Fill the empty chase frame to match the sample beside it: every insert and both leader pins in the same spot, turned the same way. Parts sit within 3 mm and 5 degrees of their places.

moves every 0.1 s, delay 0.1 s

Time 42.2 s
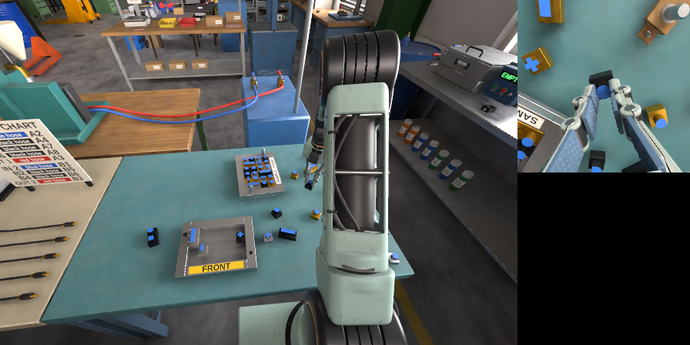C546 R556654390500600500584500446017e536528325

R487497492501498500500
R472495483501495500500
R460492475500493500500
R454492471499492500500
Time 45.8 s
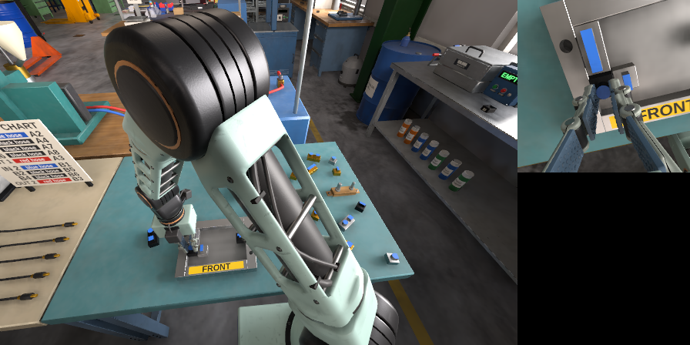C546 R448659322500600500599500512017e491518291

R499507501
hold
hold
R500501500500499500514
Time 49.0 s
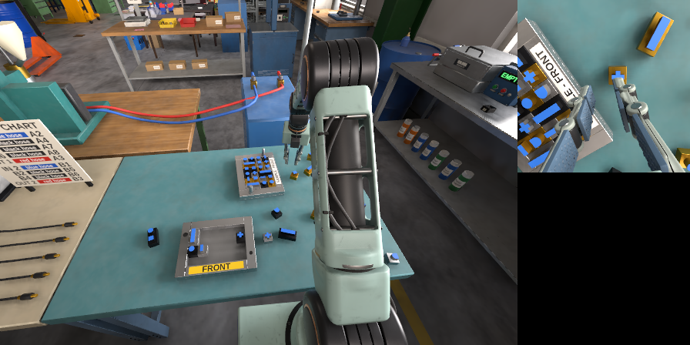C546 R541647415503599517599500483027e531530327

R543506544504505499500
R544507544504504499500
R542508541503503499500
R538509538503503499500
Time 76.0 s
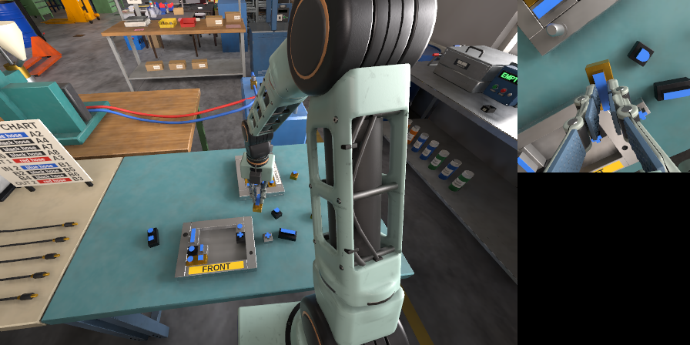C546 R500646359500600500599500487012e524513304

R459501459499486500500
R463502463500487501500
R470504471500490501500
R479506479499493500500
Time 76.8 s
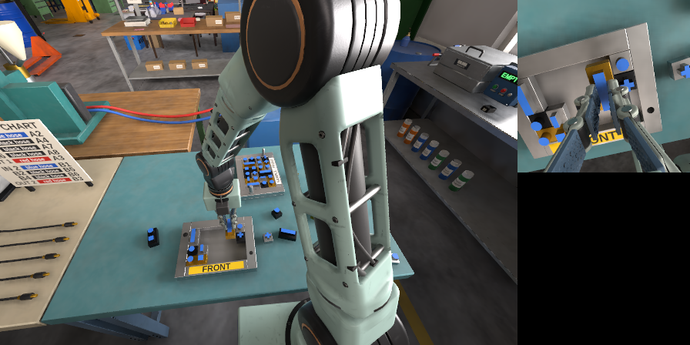C546 R479651338500600500599500512012e514511298

hold
hold
R500506499
R499512498500501500500
R499514499
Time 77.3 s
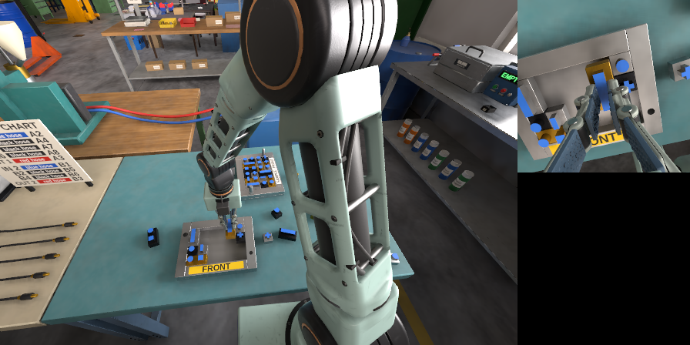C546 R479652338500600500599500512012e514512299

R500511500
R500511500
R501511500
R501508501
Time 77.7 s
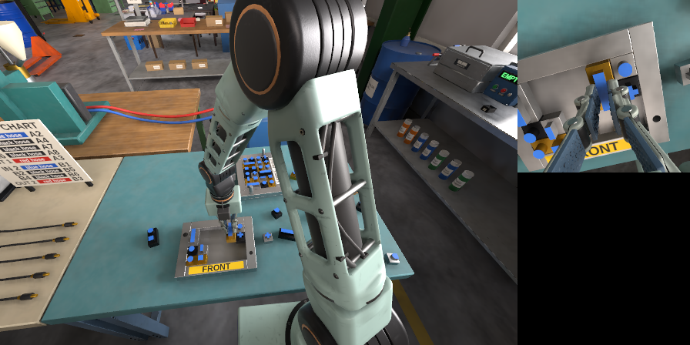C546 R479658338500600500599500511012e511515303

R501506501
hold
hold
R500501500500500500514
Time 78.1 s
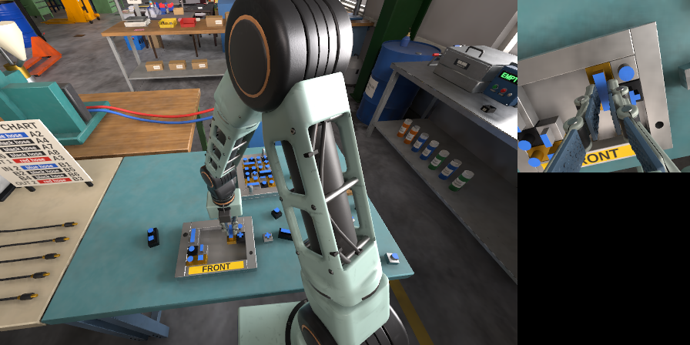C546 R479661339500600500599500511012e510516305

R500501500500500500505
R500499500
R500490500
R503481500500502500500
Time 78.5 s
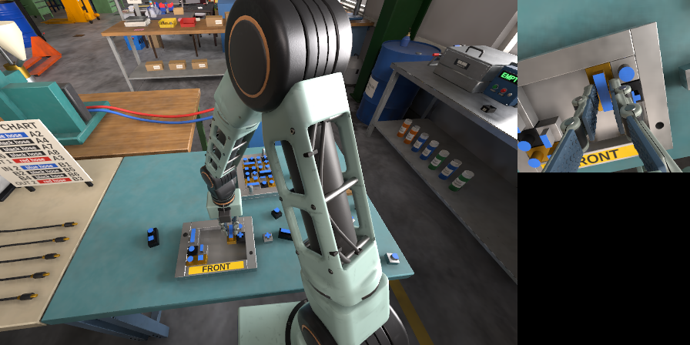C546 R479661339500600500599500511018e510516305

R516480498500511500500
R532484497500521500500
R546489497500531500500
R555492497500538500500
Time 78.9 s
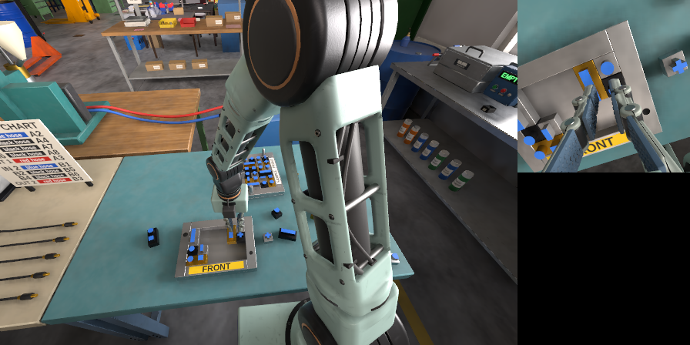C546 R486653338500600500600500494018e516511298

R561494496500541500500
R561495495500541499500
R560497494499541499500
R559498493499541499500
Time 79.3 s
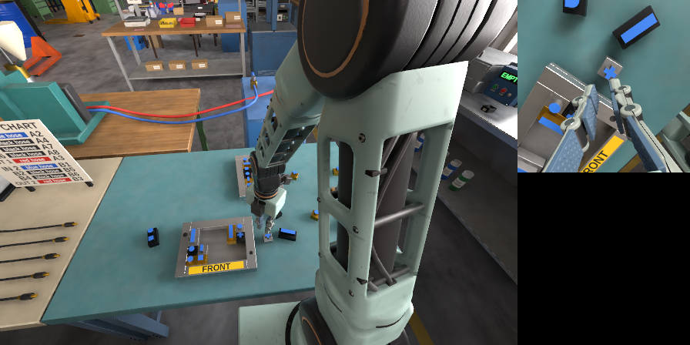C546 R511650336499600501580501440018e525507291

R560499492500541499500
R560499491500540499500
R559500492500540499500
R560501491499541498500
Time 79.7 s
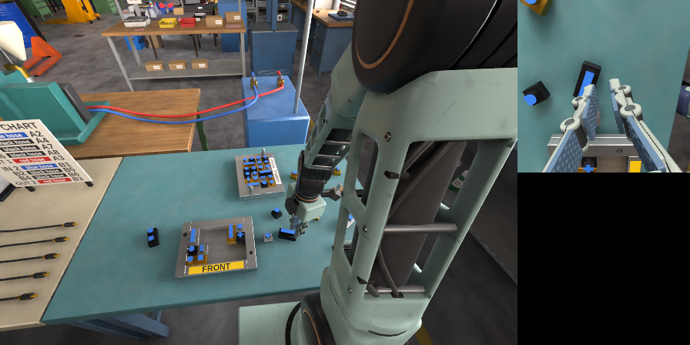C546 R540650333498600501523501403018e534505287

R559502490499540498500
R559503490499539499500
R558504489500538499500
R552506490499535498500
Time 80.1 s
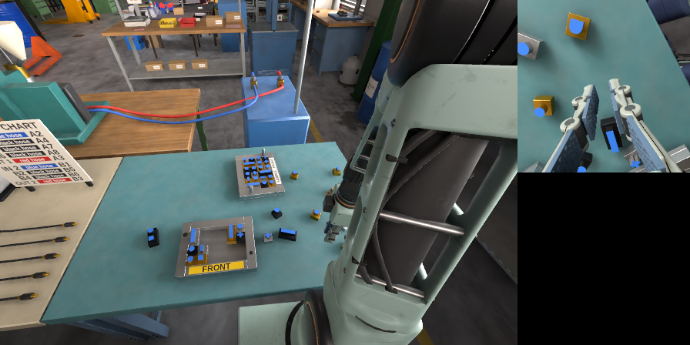C546 R563650329499600500470500405018e539506290

R541508492499528498500
R529510495500519499500
R515510497500509499500
R504509499500502499500
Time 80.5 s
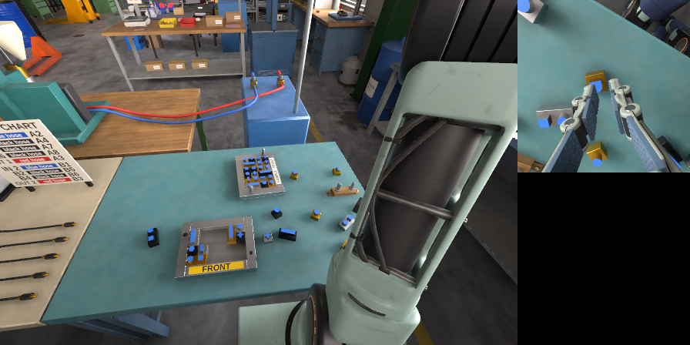C546 R581654325499600500433499426018e545509297

R500506501
hold
R500500500
hold
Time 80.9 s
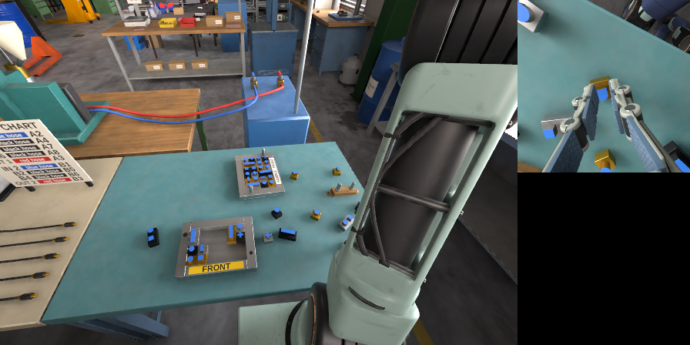C546 R582656325500600500432500427018e547510299

hold
hold
R500500500500500500514
hold
hold
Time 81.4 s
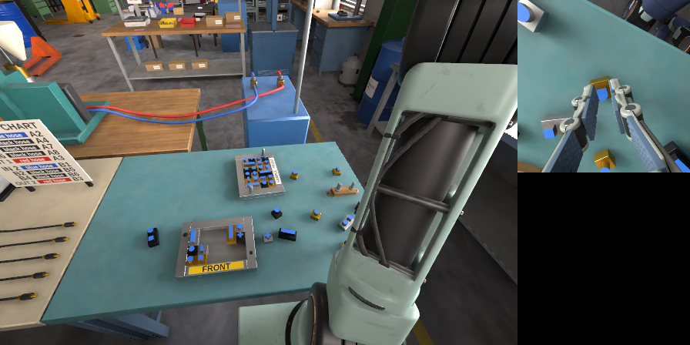C546 R582656325500600500432500427022e547510299

hold
hold
hold
R498505504
R496514510500501500500
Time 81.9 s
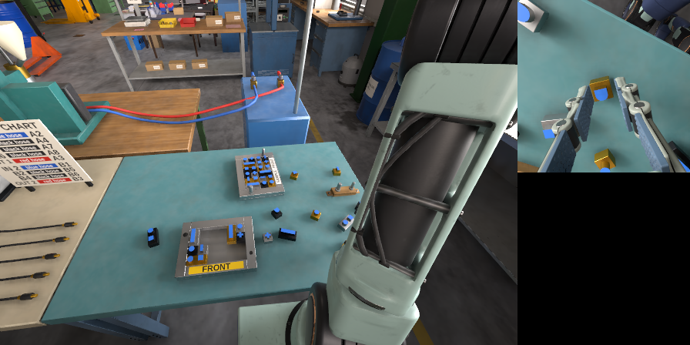C546 R582656325500600500432500427032e547510299

R496519512e508511518
R497518507500501500500e510510514
R498511501
R499504500
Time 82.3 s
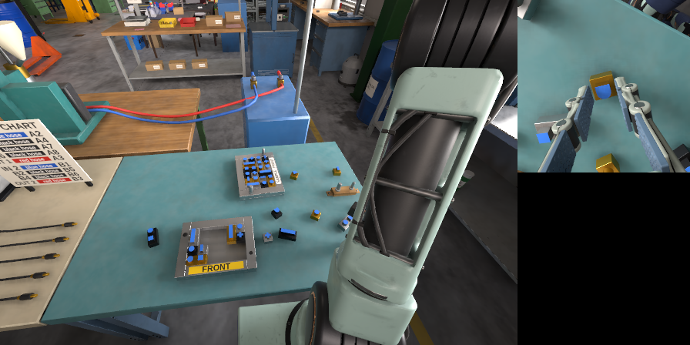C546 R581664328500600500431500428032e549514306

hold
hold
R500500500
R500500500500500500476
hold
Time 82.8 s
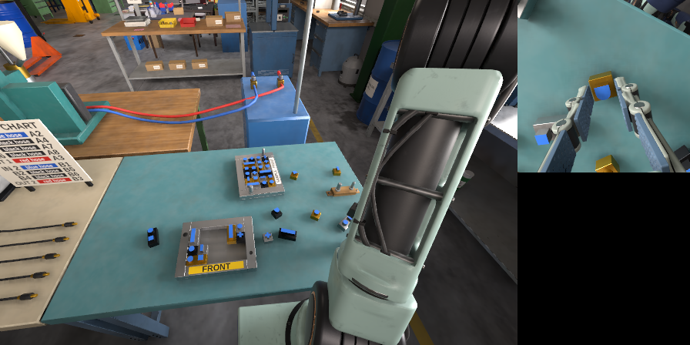C546 R580664329500600500431500428032e550515306

hold
hold
hold
hold
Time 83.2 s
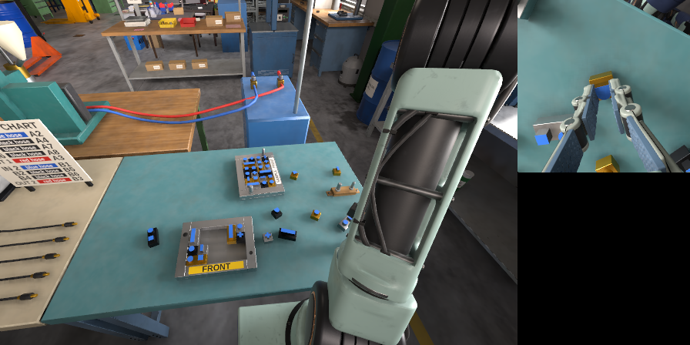C546 R581664329500600500431500428018e550515306

R500490500
R500473500
R500469500
R500483499
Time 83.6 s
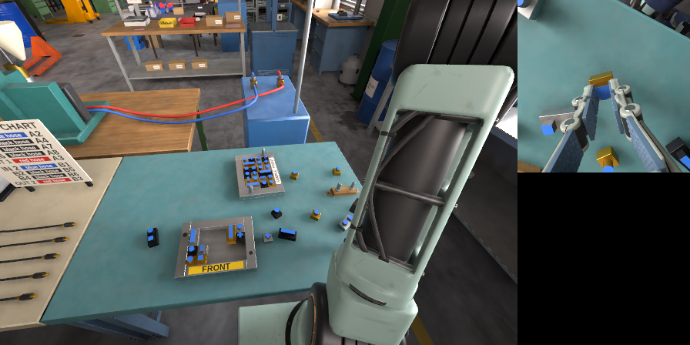C546 R581657329500600501431500428017e547512302

hold
hold
R500499500
R490498501500495500500
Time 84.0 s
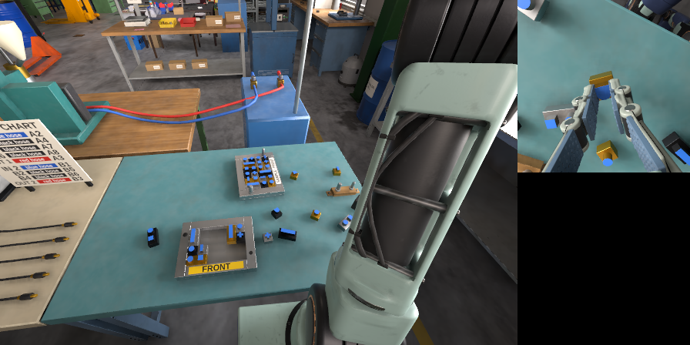C546 R581655328500600500431500428017e545510299

R473496503500485500500
R456494504500476499500
R445493504500470500500
R439493504500466501500
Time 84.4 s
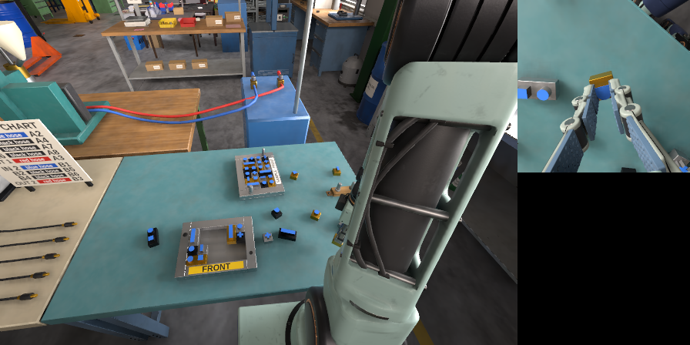C546 R567653330501600500452501413017e540508295

R436492504500464501500
R437492504500464501500
R437493504500465501500
R436494503499465502500
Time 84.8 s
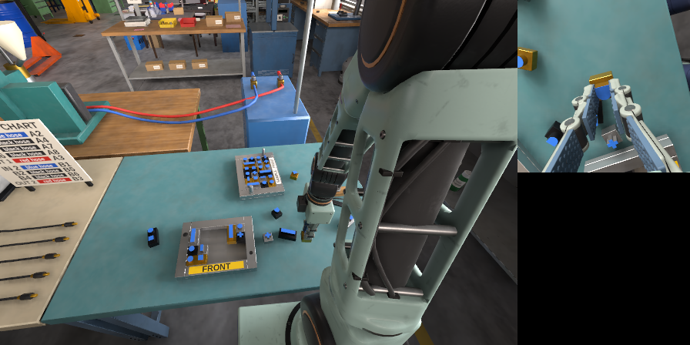C546 R539650332501600500504500400017e532505288

R437494503499464502500
R436494503500464501500
R436495502500464501500
R435496501500463501500
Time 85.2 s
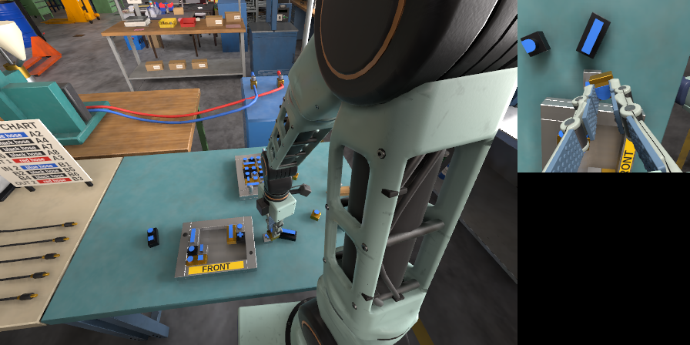C546 R511648333501600500554500416017e525505285

R436497501500464502500
R437497500499465502500
R436498500499463501500
R437500499500464501500
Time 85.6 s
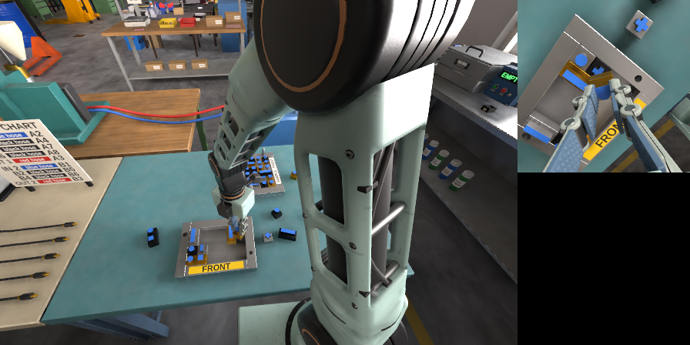C546 R484646332501600500590499456017e517507288

R438502499500466501500
R447503499500471501500
R462506499500478501500
R478508499500486502500
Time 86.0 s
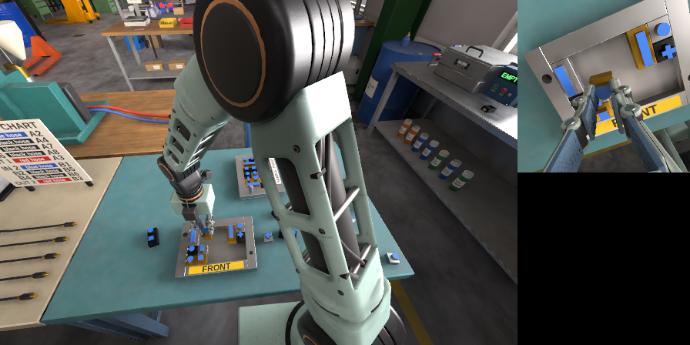C546 R458648332501600500600499506017e505514296

R490509500
R499507501
hold
R501500500
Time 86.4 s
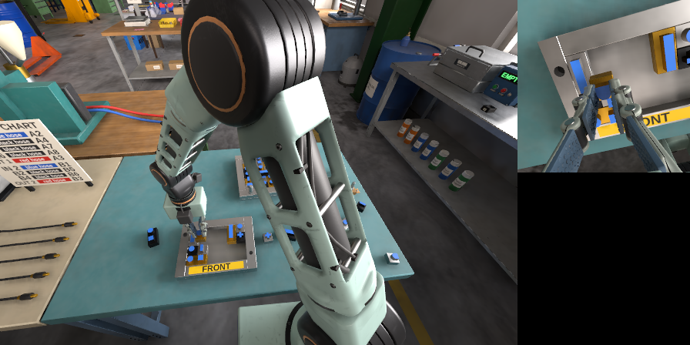C546 R455651332499600500599501511017e503515298

hold
hold
R501506501
R501512501
R501515501
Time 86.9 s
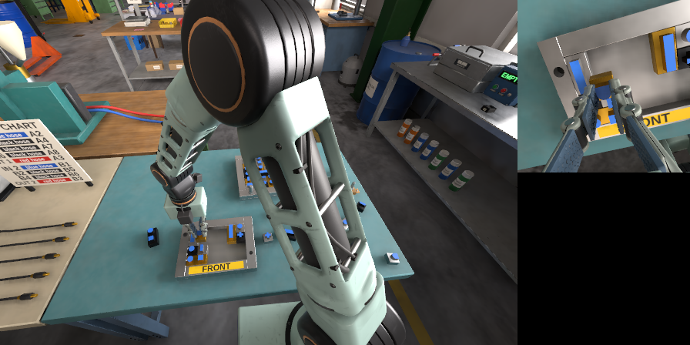C546 R455652332499600500599501511017e502516298

R500512500
R500511499
R500511498
R500509498
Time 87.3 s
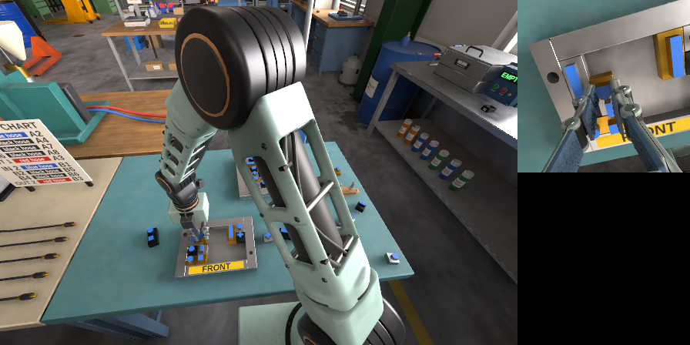C546 R455658332499600500599501511017e499519301

R499507499
hold
R500501500
hold
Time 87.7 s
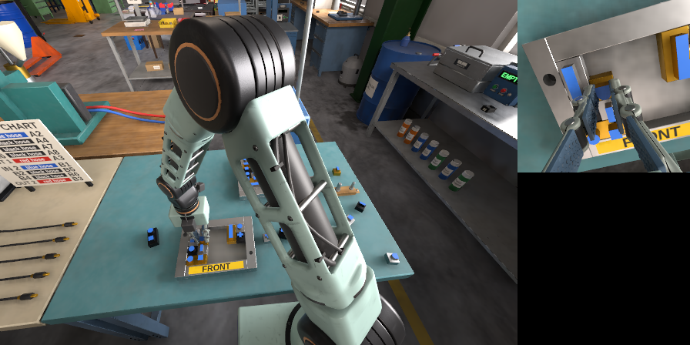C546 R455661331500600500599500511017e497520302

hold
R500502500500500500514
R500502500500500500506
hold
hold
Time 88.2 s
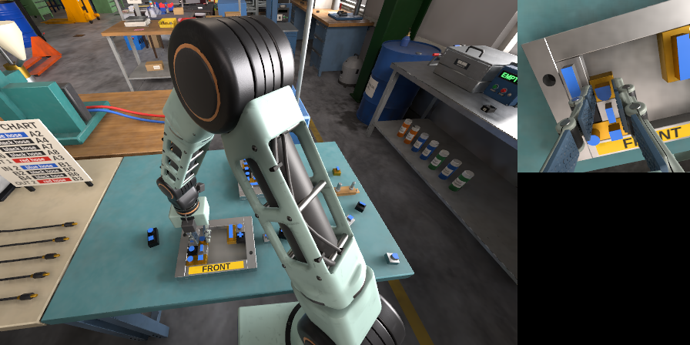C546 R455661331500600500599500511029e497520302

hold
hold
R500494500
R500484500
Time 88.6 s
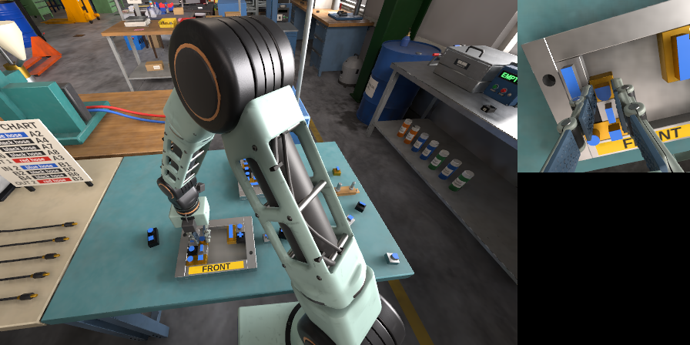C546 R455661331500600500599500511023e497520302

R508479505
R522483514
R536490523499501500500
R546493531
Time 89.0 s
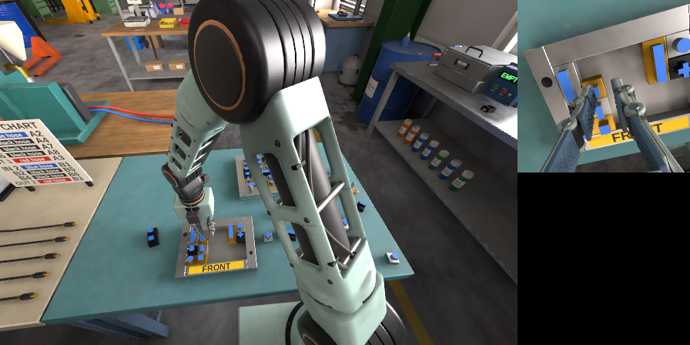C546 R461654335499600500599500511023e503516300

R552494534500502499500
R554495535500502499500
R554496535500502500500
R553497535e528501512
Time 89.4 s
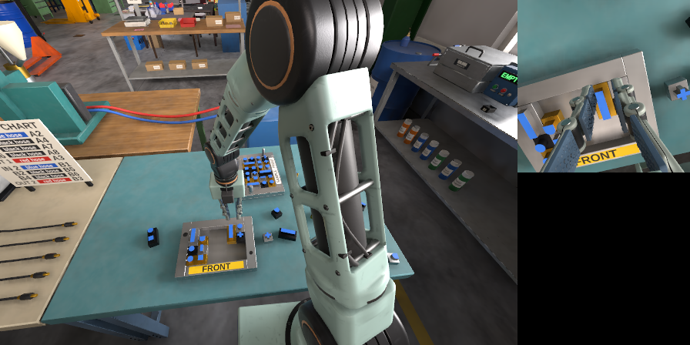C546 R484651350500600500600500508023e515514304

R553497535500502499500e527503513
R552498534500502499500e524504513
R552499534e522505513
R553499534500501500500
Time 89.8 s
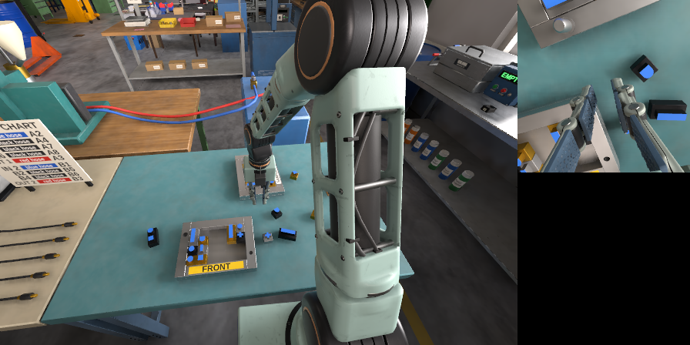C546 R507650365500600500600500506023e527515309

R553499534500502500500
R553499535
R552500535501502499500
R553500535501502499500
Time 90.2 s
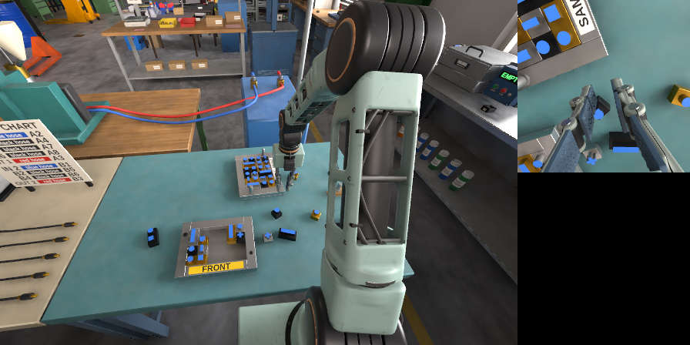C546 R530650380499600499600501504023e537520316

R553500534501502500500
R553501535
R552502535500501499500
R552502535500502499500
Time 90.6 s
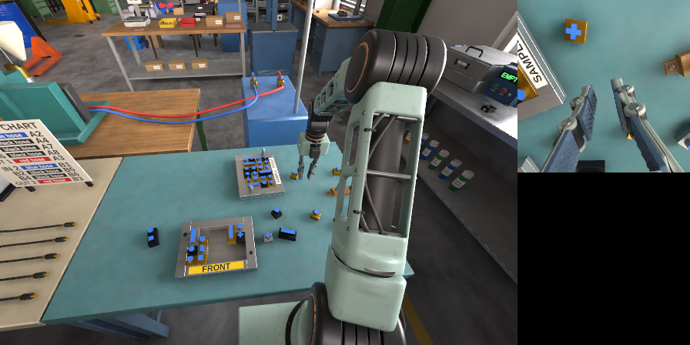C546 R553650395499600500600501502023e547527324

R553502534
R555503535501502500500
R552504534
R550505534501502499500
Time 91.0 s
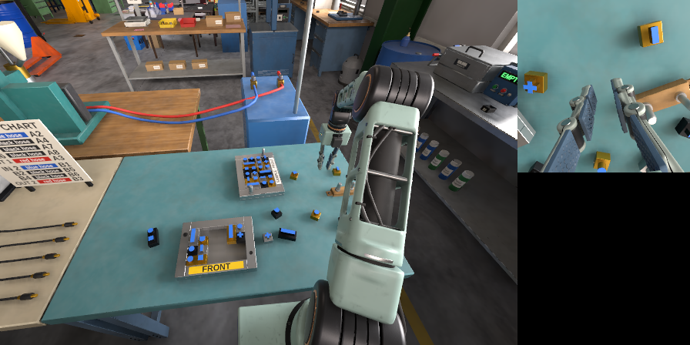C546 R576651410499600499600501499023e557541333

R542506529
R532508522
R520508514
R509509507
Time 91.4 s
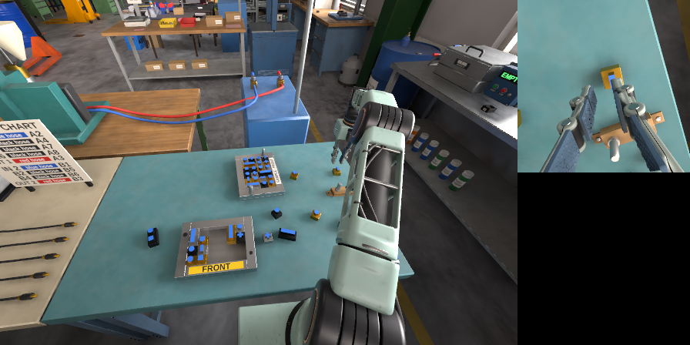C546 R593654421500600499600500497023e565561340

R501507502
R499504500501501500500
hold
hold
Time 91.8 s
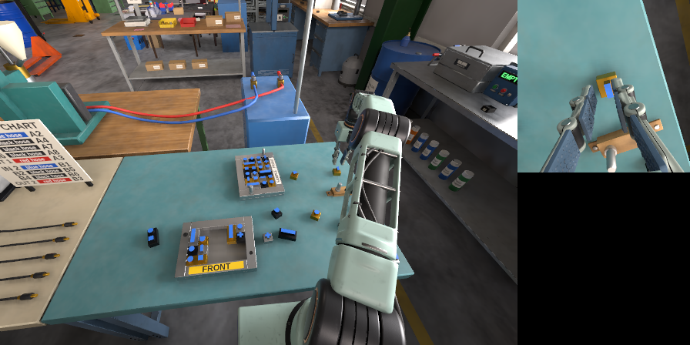C546 R594656422500600500600500497023e566565341

hold
R501509495
R503517491
R503518492
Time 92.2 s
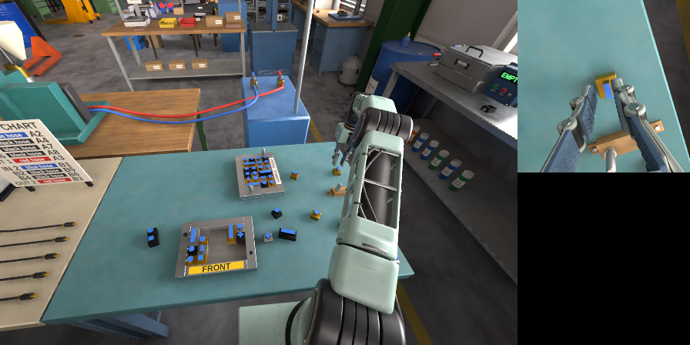C546 R594659420500600500600500497023e567564341

R501514496
R500508498
hold
R500500500
